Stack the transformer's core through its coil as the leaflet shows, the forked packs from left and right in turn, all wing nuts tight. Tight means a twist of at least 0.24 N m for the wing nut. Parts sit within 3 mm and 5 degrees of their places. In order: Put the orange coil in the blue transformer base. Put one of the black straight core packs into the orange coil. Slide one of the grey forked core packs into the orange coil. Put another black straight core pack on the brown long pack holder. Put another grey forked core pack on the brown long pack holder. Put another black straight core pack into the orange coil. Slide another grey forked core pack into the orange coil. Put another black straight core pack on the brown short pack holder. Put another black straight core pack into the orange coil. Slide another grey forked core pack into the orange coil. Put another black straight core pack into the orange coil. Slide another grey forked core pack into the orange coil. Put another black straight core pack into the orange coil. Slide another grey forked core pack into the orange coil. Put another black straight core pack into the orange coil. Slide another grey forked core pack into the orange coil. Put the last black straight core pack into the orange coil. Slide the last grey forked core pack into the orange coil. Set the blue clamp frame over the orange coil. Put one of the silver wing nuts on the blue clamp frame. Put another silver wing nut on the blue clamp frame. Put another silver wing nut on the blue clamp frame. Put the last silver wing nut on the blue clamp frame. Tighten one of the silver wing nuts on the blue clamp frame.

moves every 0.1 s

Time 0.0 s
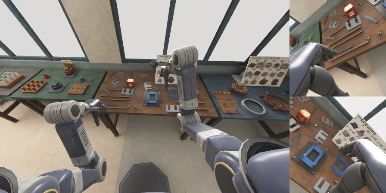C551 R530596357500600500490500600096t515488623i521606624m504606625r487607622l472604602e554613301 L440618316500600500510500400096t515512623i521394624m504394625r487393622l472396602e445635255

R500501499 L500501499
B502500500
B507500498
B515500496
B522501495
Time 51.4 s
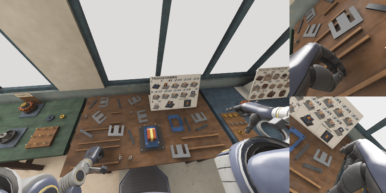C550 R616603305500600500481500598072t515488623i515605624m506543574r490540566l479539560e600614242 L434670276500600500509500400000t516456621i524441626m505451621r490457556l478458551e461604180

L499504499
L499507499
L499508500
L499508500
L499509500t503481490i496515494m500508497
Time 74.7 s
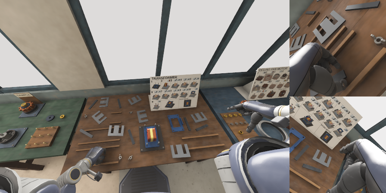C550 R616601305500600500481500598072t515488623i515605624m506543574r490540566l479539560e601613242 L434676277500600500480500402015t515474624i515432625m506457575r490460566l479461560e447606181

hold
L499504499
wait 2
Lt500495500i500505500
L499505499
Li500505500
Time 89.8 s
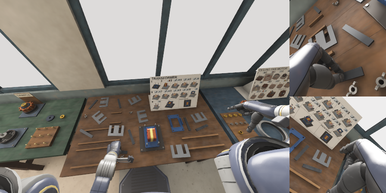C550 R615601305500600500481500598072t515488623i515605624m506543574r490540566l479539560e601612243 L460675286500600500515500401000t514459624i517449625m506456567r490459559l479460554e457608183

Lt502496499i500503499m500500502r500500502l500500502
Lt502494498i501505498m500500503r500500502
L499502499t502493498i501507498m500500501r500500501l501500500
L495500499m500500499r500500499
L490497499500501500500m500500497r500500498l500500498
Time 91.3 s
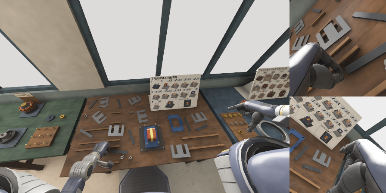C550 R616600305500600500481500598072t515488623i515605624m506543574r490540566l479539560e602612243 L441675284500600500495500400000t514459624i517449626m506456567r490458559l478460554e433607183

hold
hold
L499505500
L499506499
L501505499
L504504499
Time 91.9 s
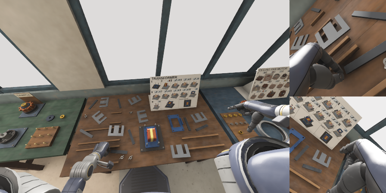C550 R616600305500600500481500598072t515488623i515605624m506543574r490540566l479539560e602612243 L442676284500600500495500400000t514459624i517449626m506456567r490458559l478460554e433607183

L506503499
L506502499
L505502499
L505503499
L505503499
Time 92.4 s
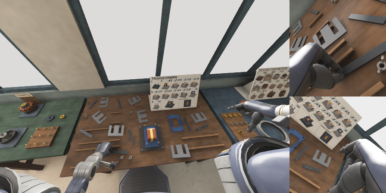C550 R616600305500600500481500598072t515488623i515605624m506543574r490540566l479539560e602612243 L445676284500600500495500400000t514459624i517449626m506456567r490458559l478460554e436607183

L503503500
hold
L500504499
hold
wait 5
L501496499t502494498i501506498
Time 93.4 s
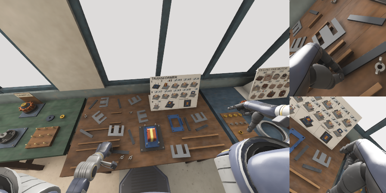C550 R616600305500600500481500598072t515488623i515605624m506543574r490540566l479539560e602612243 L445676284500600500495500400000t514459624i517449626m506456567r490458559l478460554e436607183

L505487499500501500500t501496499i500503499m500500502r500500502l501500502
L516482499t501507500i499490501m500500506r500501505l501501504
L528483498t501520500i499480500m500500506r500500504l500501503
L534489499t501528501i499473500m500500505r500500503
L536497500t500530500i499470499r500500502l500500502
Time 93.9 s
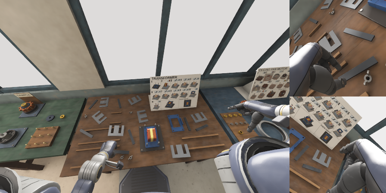C550 R616600305500600500482500598072t515488623i515605624m506543574r490540566l479539560e602612243 L457667283500600500494500400017t515476625i516431626m507457573r490458563l478461557e443606181

L535500500t500528499i499471499
L531500499t501522499i500478499
L523502499t500515499i500486499r500501501l500500501
L515502499t500509499i500492499
L507501499r500501501
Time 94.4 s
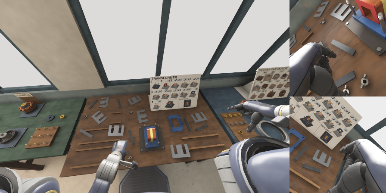C550 R615601305500600500482500598072t515488623i515605624m506543574r490540566l479539560e601612243 L471666283500600500494500400067t515508624i515397625m506457574r490459565l478461559e450608182

hold
hold
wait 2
L499500500
L499499500
L499499500
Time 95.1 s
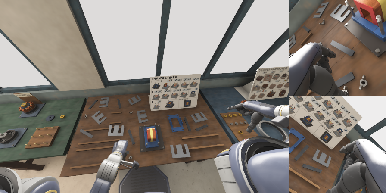C550 R615601305500600500481500598072t515488623i515605624m506543574r490540566l479539560e601612243 L472666283500600500494500400068t515510624i515397625m506457574r490460566l478461559e450608182

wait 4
Lt500501500
Li500497499
Lt500501500
Lt500501500
hold
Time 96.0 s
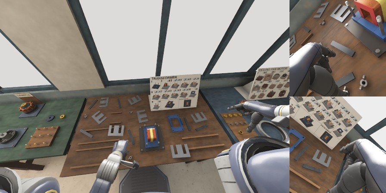C550 R615601305500600500481500598072t515488623i515605624m506543574r490540566l479539560e601612243 L472666283500600500494500400071t515512623i515395624m506457574r490460566l478461559e450608182

hold
hold
L499502499t500496501i500502500
L500504499t500486502i500510502
L500507499t500485500i500512502
L500508500t500488497i500515495
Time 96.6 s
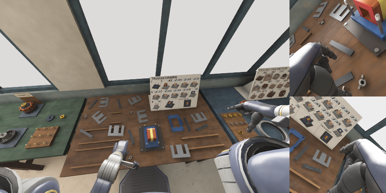C550 R615601305500600500481500598072t515488623i515605624m506543574r490540566l479539560e601612243 L472668283500600500494500400052t515498624i515406626m506457574r490460566l478461559e450608182

L500507500t500491492i500512492
L499507500t501489484i501512484
L499507500t500490486i501511487
L500507500t501489490i502510491
L500505500t500492497i500502499
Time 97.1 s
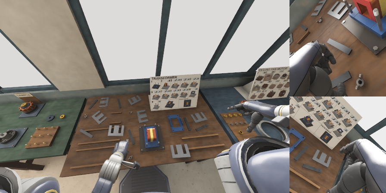C550 R615601305500600500481500598072t515488623i515605624m506543574r490540566l479539560e601612243 L472671284500600500494500400026t516482608i517426608m506457574r490460566l478461559e451608183

L500503499t501494498i501504498m500500499r500500499
Lt500498499i500504499m500500501r500500501
Lt500498499i500505499
Lt500499500m500500501r500500501
Lt500499500
L499502500t500499499i500503499m500500499r500500499
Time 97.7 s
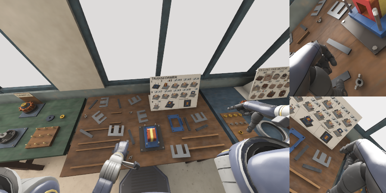C550 R615601305500600500481500598072t515488623i515605624m506543574r490540566l479539560e601612243 L473671283500600500494500400018t516477606i517430608m506457575r490460566l478461559e451608183

L499504500t500499500i500501500
L499506500t501496499i501504499
L499506500t501500501i500499501
L498506501m500500501
L498507500r500500501
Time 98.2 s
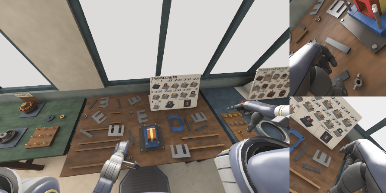C550 R615601305500600500481500598072t515488623i515605624m506543574r490540566l479539560e601612243 L472673284500600500494500400016t517475606i517432608m506457574r490460566l478461559e451609183

L499507499
L499507499
L499507500
L499507500
L499507500
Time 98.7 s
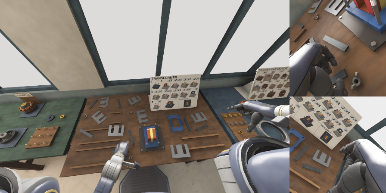C550 R615601305500600500481500598072t515488623i515605624m506543574r490540566l479539560e601612243 L472677284500600500494500400017t517476607i517431608m506457575r490460566l478461559e451609184

L500507499
L500507499
L500506499
L499506500
L499506500
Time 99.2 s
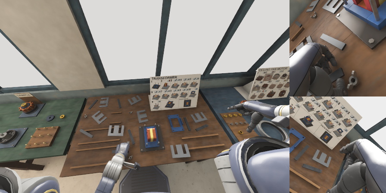C550 R615601305500600500481500598072t515488623i515605624m506543574r490540566l479539560e601612243 L472680284500600500494500400017t517476607i517431608m506457575r490460566l478461559e451610184

L498506500
hold
hold
L500502499
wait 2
L499503499
hold
L499502499i500499500
hold
Li499499500
Lt499500500
hold
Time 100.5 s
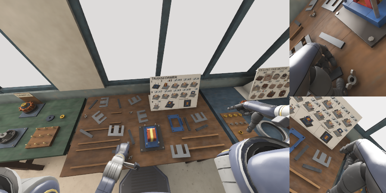C550 R615601305500600500481500598072t515488623i515605624m506543574r490540566l479539560e601612243 L472681284500600500494500400017t517476607i517430607m506457575r490460566l478461559e451610185

L499502500
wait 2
Lt500495500i500504501
Lt501495500
Li501504501
Li501505500
Lt500499500
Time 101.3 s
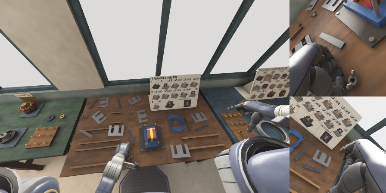C550 R615601305500600500481500598072t515488623i515605624m506543574r490540566l479539560e601612243 L472681284500600500494500400010t518471607i518435608m506457575r490460566l478461559e451610185

Lt500498500i500505500
Lt500497500i500504500
Lt500499500i500500501
Lt500499499i500501499m500500499r500500499
Lt500497498i500503498m500500497r500500497l501500498
Lt501495498i501505498
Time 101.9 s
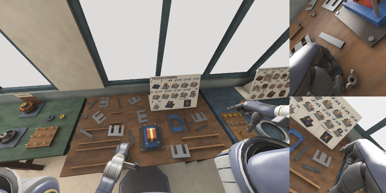C550 R615601305500600500481500598072t515488623i515605624m506543574r490540566l479539560e601612243 L472681284500600500494500400006t517469606i518439607m507457573r490460565l479461558e451610185

L499500500i501505498m500500497r500500497l501499497
L499498499t500495498i501507498m500500497r500500497
L500496499m500500497r500500497l500500498
L500494499m500500497r500500497l500500498
L499494500t500494497m500500497r500500497l500500498
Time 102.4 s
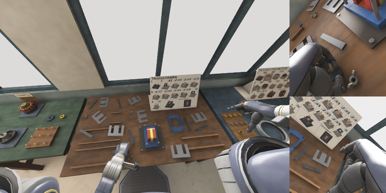C550 R615601305500600500481500598072t515488623i515605624m506543574r490540566l479539560e601612243 L472679283500600500494500400006t518469607i518439608m507456568r490460560l479460555e451610184

L499497500
Lm500500497r500499497l500499498
hold
Lm500500497l500499498
Lt501492496i502510495m500499498r499499499
Lt501487493i503514492
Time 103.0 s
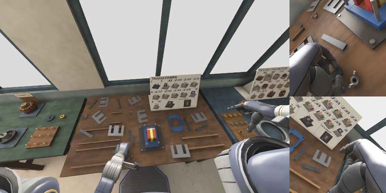C550 R615601305500600500481500598072t515488623i515605624m506543574r490540566l479539560e601612243 L472679284500600500494500400006t518469607i518439608m507456563r490459557l478459552e451610184

Lr499498499
Lt501486493i503515492
L499500499
L499498499
L499497500
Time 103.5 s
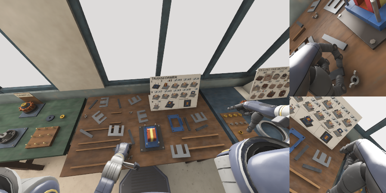C550 R615601305500600500481500598072t515488623i515605624m506543574r490540566l479539560e601612243 L472678283500600500494500400006t518469608i528441609m507456563r490457556l478459551e451609184

L500496501500500500500
L500496501t502484491i493513491
hold
Li492514490
hold
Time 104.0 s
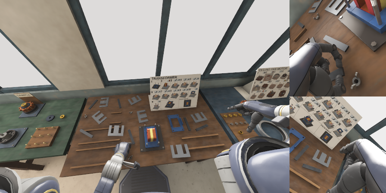C550 R616601305500600500481500598072t515488623i515605624m506543574r490540566l479539560e601612243 L472676284500600500495500400005t517468607i525440609m507456563r490457556l478459551e451609184

hold
L499501500500500500500t505485491i498514491
L500501502500499500500
L501501504500497500500
L502501505500497500500
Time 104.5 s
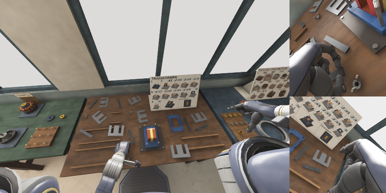C550 R616601305500600500481500598072t515488623i515605624m506543574r490540566l479539560e602612243 L473676285500600500497500400006t519468608i525440609m507456563r490457556l478459551e453610185

L502501505500497500500t504485491i497515490
L502501504500497500500
L502501504500497500500
L503500504500497499500i503513493
L502500504500496500500
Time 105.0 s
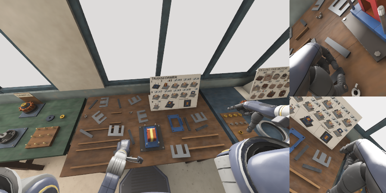C550 R615601305500600500482500598072t515488623i515605624m506543574r490540566l479539560e601612243 L474676288500600500503500400006t522469607i518440608m507456563r490457556l478459551e457611187

L503501504500496500500
L504501503500496500500
L504500502501495500500
L505501502500495500500t500485492i501514492
L505501502500496500500
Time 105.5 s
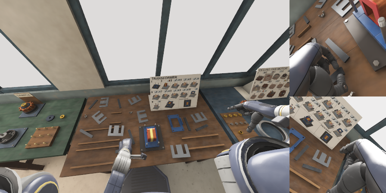C550 R615601305500600500482500598072t515488623i515605624m506543574r490540566l479539560e601612243 L477676290499600500512500401006t522469607i518440608m507456563r490457556l478459551e462612188

L504501502500496500500
L504501500500495500500
L505501500500495500500
L505501500500496499500
L504501500500496500500
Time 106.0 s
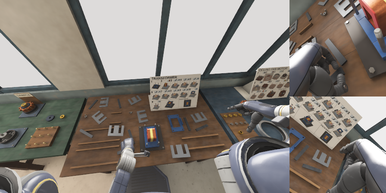C550 R615601305500600500481500598072t515488623i515605624m506543574r490540566l479539560e601612243 L480676290500600500520500402006t522469607i518440608m507456563r490457556l478459551e466611189

L505501500500495500500
L505502500500496500500t499485492
L505503500500496500500
L504503500
L503503500
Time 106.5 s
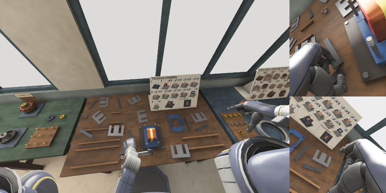C550 R615601305500600500481500598072t515488623i515605624m506543574r490540566l479539560e601612243 L483677291500600499527500404006t521469607i518440609m507456563r490457556l478459551e470611190

L501505500501499500500
L500506500
L499506499500500499500
L499506499t498485492i503514491
L500506499
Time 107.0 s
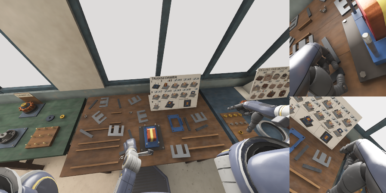C550 R615601305500600500481500598072t515488623i515605624m506543574r490540566l479539560e601612243 L483680291500600500527500404006t521469607i518440609m507456563r490457556l478459551e470611191

hold
L499501499
L499501500
hold
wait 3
L499498499
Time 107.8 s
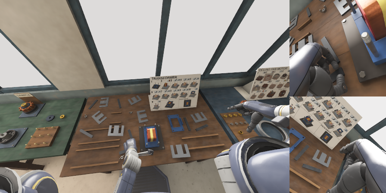C550 R615601305500600500481500598072t515488623i515605624m506543574r490540566l479539560e601612243 L483680291500600500527500404006t520469607i518440608m507456563r490457556l478459551e470611191

L499495499
L499493500
L499492500
L499492500
L500493500
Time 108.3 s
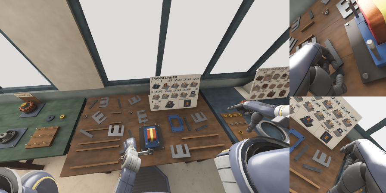C550 R615601305500600500481500598072t515488623i515605624m506543574r490540566l479539560e601612243 L483675291500600500527500404006t519469607i518440608m507456563r490457556l478459551e470611190

L500496500
hold
Lt499485492
hold
hold
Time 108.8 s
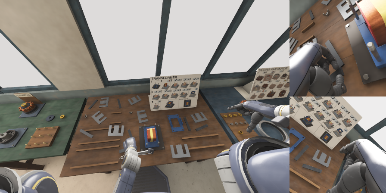C550 R615601305500600500481500598072t515488623i515605624m506543574r490540566l479539560e601612243 L483675291500600500527500404006t518469607i518440608m507456563r490457556l478459551e471611190

L500503499500504501500
L500505499500508501500
L500506500500510500500
L500506500500510499500
L500506499500509499500
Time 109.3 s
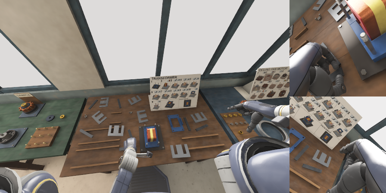C550 R615601305500600500481500598072t515488623i515605624m506543574r490540566l479539560e601612243 L484677291500600500512500401006t518469607i518440608m507456563r490457556l478459551e465613191

L500506499500508500500
L499507499500506500500
L498506499500503500500t501493497i501506498m500499499
L499505499t500507503i499496504m500500502r500501502l500500501
L499500499t500502503i499500504m500501511r500503510l501502508
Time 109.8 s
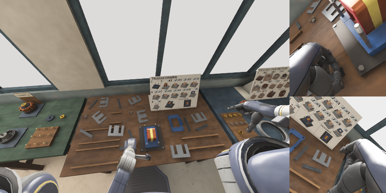C550 R615601305500600500481500598072t515488623i515605624m506543574r490540566l479539560e601612243 L484680291500600500505500400000t518462604i520448606m507455564r490458557l478459552e462614191

L499498500500499500500t500501502i499501503
Lt500498501
Lt500496500
Lt500496500
Lt500506500i499490500
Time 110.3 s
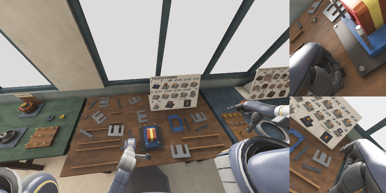C550 R615601305500600500481500598072t515488623i515605624m506543574r490540566l479539560e601612243 L483679291500600500506500400000t518460607i519448608m507456574r490460566l479461559e462614191

Lt499514501i498483500
Lt499514500
Li499491500
hold
hold
L499499499
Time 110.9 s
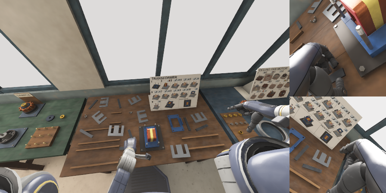C550 R615601305500600500481500598072t515488623i515605624m506543574r490540566l479539560e601612243 L483679291500600500506500400016t517475606i517431608m507456574r490460566l479461559e462614191

L499495499
L498490499
L494487499
L487487499
L478491498
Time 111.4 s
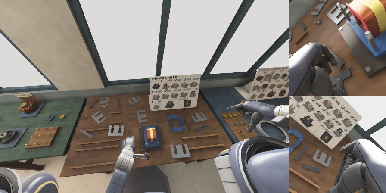C550 R615601305500600500481500598072t515488623i515605624m506543574r490540566l479539560e601612243 L481673291500600500506500400016t517475606i517431608m507456574r490460566l479461559e461613189

L475495497
L478499497
L486501497
L493501498
hold
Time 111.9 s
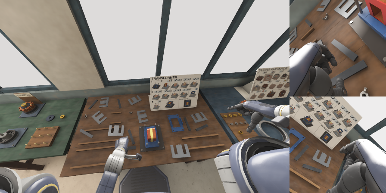C550 R616601305500600500481500598072t515488623i515605624m506543574r490540566l479539560e602612243 L472671289500600500506500400016t517475606i517431608m507456574r490460566l479461559e458612187

hold
hold
L499505500
L499508500
L499511501500501500500
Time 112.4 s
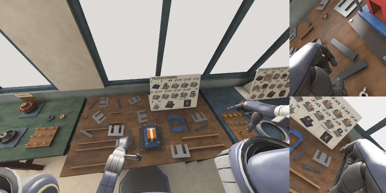C550 R615601305500600500481500598072t515488623i515605624m506543574r490540566l479539560e601612243 L472674290500600500506500400016t517475606i517431608m507456574r490460566l479461559e458612187

L500514501
L500515500
L499514500
L499511500
L499507500501500499500
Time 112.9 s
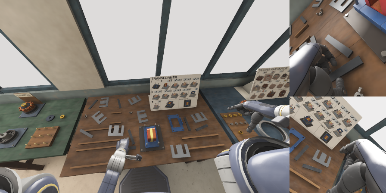C550 R615601305500600500481500598072t515488623i515605624m506543574r490540566l479539560e601612243 L472680290500600500505500400016t517475606i517431608m507456574r490460566l479461559e458613189

L499504500
hold
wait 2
L499502499
hold
L499502499
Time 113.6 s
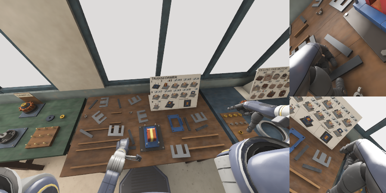C550 R615601305500600500481500598072t515488623i515605624m506543574r490540566l479539560e601612243 L472681290500600500505500400016t517475606i517431608m507456574r490460566l479461559e458613189

L500502500
L500503500
hold
L499502499
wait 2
L499502499t501495500i501505500
hold
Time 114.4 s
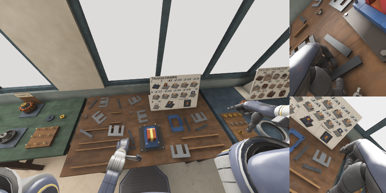C550 R615601305500600500481500598072t515488623i515605624m506543574r490540566l479539560e601612243 L472681290500600500505500400015t517474606i517432608m507456574r490460566l479461559e458613189

Li500505500
Li500505500
Lt500499500
Lt500498500i501504500
Lt500501500i500501500
L499503499t500499499i500502499m500500499r500500499l500500499
Lt500496498i500504498m500500497r500500497l500500497
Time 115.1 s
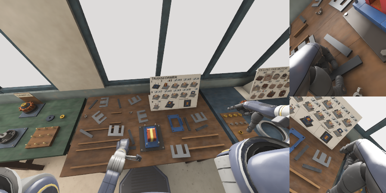C550 R615601305500600500481500598072t515488623i515605624m506543574r490540566l479539560e601612243 L472681290500600500505500400008t518470606i518439607m507456574r490460566l479461559e458613189

L499502499i501505498
Lt500494498i501506498m500500497r500500497
Li501507498m500500497r500500497l501499498
Lm500500497l501499498
Lm500500497r500500497l501499498
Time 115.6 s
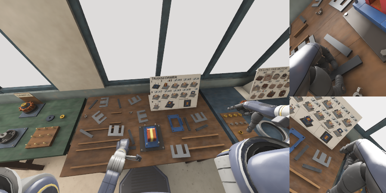C550 R615601305500600500481500598072t515488623i515605624m506543574r490540566l479539560e601612243 L472681290500600500505500400006t518469607i518439608m507456569r490460561l479460555e458613189

Lm500500497r500499497l500500498
hold
Lm500500497r500499497l500500498
L499501499
L499500499
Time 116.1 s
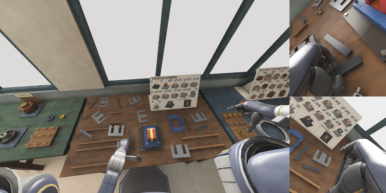C550 R615601305500600500481500598072t515488623i515605624m506543574r490540566l479539560e601612243 L472681290500600500505500400006t518469607i518439608m507456564r490459557l479460552e458613189

L499497499m500499498r500499499l500499499
L499493499
L499491500
L499491500r500499499
L499492500
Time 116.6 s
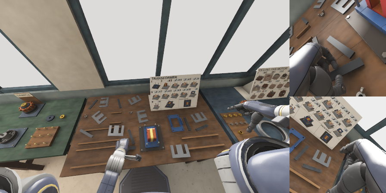C550 R615601305500600500481500598072t515488623i515605624m506543574r490540566l479539560e601612243 L472677290500600500505500400007t518469607i518439608m507455563r490458556l478459551e457613188

L500492500
L500492500
L499492500
L499492500
L499493499
